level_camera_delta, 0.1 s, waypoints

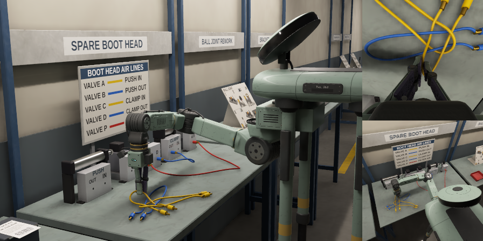R -156 529 1542, 0 100 0, -35 0 -93, 5. Base. Camera 576, 0 18 98, 100 2 0

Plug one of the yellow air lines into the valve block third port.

R502507500500500500519
